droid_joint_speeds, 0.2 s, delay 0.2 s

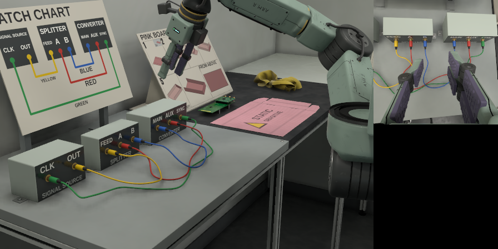R joints 84 113 -57 102 -83 97 37, 686 -229 245, 44 -21 -87, -24 -96 12, 40. Torso joints 570. Camera 233 886 489, 33 -89 -31, -94 -35 0

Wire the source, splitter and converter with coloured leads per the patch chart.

done
